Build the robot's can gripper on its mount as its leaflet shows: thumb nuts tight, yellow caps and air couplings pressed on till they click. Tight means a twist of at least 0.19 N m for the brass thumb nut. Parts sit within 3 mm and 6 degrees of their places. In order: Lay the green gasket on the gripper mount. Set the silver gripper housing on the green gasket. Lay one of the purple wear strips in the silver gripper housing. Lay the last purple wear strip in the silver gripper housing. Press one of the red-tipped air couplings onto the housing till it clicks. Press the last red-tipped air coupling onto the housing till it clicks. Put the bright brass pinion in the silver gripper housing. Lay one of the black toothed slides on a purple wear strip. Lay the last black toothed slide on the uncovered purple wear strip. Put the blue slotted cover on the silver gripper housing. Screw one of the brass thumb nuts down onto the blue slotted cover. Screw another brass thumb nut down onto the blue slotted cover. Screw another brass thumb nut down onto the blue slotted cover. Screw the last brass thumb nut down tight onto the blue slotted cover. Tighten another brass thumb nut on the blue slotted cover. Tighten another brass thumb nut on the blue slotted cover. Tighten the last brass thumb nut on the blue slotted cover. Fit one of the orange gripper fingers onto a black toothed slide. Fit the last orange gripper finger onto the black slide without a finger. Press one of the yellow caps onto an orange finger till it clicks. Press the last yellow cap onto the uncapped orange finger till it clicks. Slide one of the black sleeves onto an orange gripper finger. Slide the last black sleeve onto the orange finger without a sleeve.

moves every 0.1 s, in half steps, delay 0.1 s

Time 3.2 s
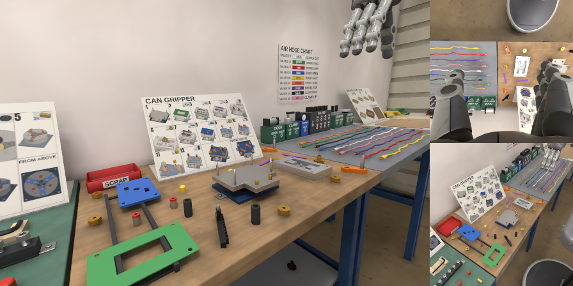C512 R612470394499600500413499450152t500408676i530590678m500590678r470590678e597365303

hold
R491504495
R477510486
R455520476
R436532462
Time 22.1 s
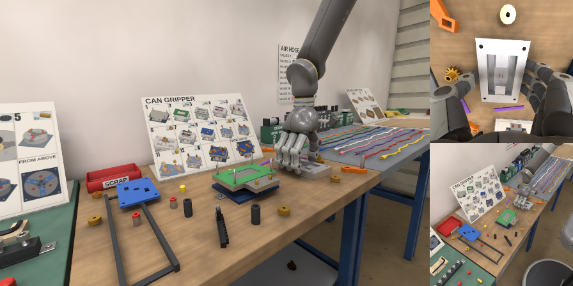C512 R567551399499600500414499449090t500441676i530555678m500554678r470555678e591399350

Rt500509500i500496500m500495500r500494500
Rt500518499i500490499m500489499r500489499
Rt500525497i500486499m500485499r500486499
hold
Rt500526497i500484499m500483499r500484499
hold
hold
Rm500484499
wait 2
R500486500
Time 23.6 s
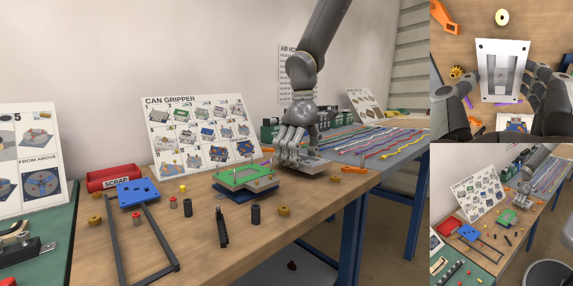C512 R566544398499600500411499455086t500444676i530553678m500553678r470553678e591395347

R429428457500560500500
R417434449499570498500
R415444450497576499500
R411464451498580501500
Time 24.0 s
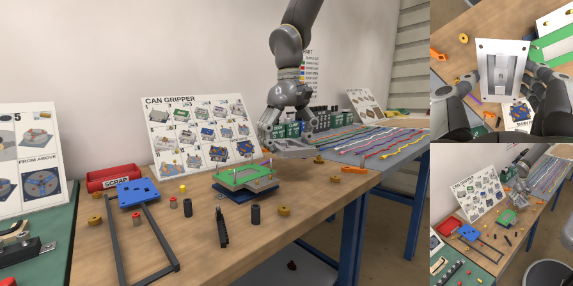C512 R550530388500600500400500500086t500444676i530553678m500553678r470553678e580384336

R410482452500582500500
R405492452500584500500
R404494454500582500500
R415496460500570500500
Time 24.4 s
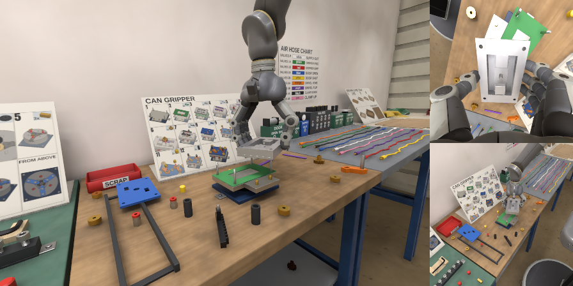C512 R529527377500600501420499560086t500444676i530553678m500553678r470553678e564380327

R435500469500554500500
R462506482500532500500
R486510493501512502500
R500504500501502502500
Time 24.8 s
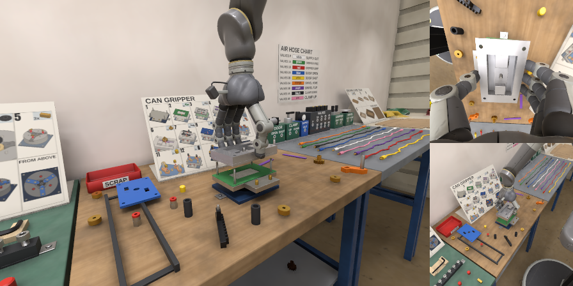C512 R517528371501600501446500584086t500444676i530553678m500553678r470553678e553380323

hold
R500496500
R500496500500500500500
hold
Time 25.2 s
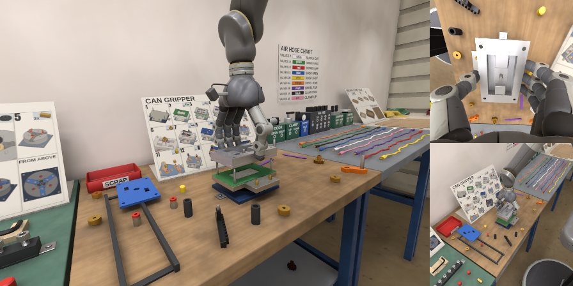C512 R517529371500600501446499584086t500444676i530553678m500553678r470553678e552381324

R501500502
R501504502
R501506502500502500500
R501506502
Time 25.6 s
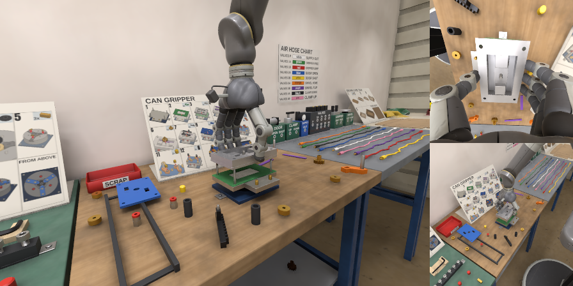C512 R517530372500600501446499584086t500444676i530553678m500553678r470553678e552382324

R500506500
R500506500
R502506499
R502506499
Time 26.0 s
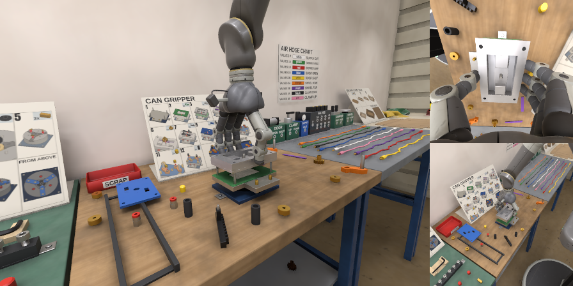C512 R517532372500600501447499585086t500444676i530553678m500553678r470553678e551383326

R500506500
R500506500
R500504500
R502504499
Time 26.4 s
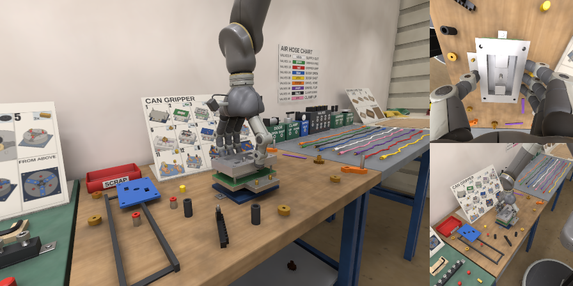C512 R517535372500600501447499585086t500444676i530553678m500553678r470553678e550384327

R502504499
R500506500
R500506500
R500506500
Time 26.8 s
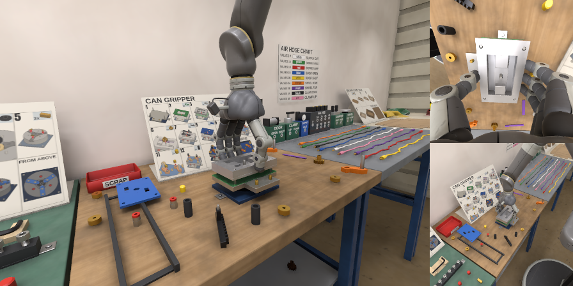C512 R517537372500600501447499585086t500444676i530553678m500553678r470553678e550385328

R500504500
R500504500
R502506499
R502506499
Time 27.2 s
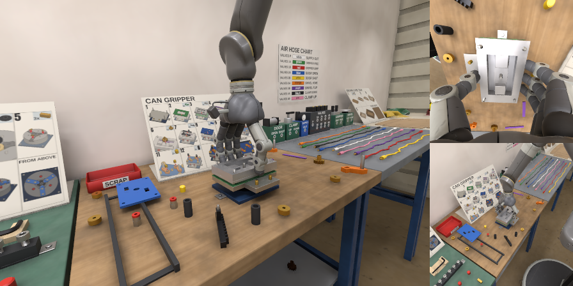C512 R517539372500600501447499585086t500444676i530553678m500553678r470553678e549387329

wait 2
R500500500t500520498i500489499m500488499r500489499
Rt500507500i500496500m500496500r500496500
Rt500499500i500501500m500501500r500501500
Rt500498500i500502500m500502500r500502500
Rt500497500i500503500m500503500r500503500
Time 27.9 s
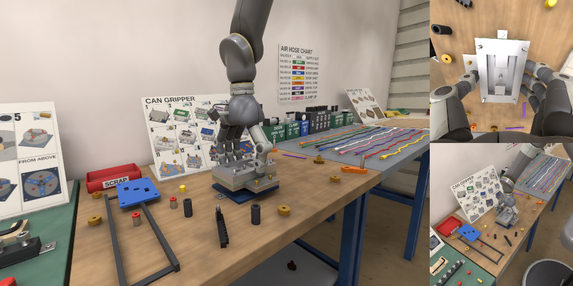C512 R517540372500600501447499585091t500441676i530555678m500555678r470555678e548387330

Rt500497500i500504500m500504500r500504500
Rt500491500i500510500m500510500r500510500
Rt500493500r500508500
Ri500506500m500506500
hold
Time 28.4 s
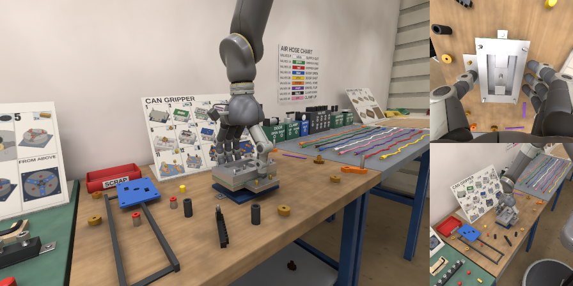C512 R517540372500600501447499585105t500435676i530563678m500563678r470563678e549387330

Rr500501500
hold
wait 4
R500480500
R503458501
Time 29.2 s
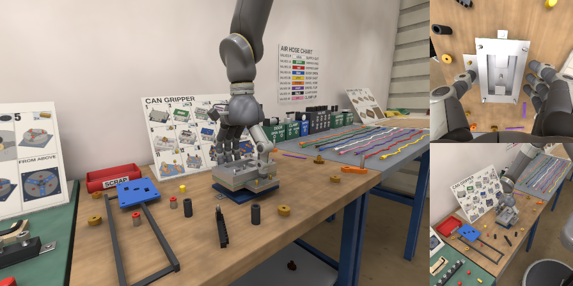C512 R517540372500600501447499585108t500433676i530564678m500564678r470564678e549387330

R503446501
R502450499
R500470500
R500490500
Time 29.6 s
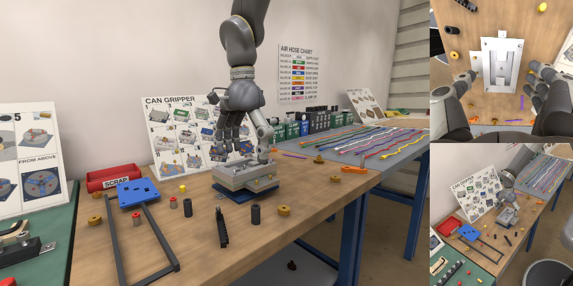C512 R518530372500600501447499585108t500433676i530564678m500564678r470564678e552382324

hold
hold
Rr500501500
Rt500496501i500510500m500504501r500510500
Rt500490502i500524497m500512501r500524497
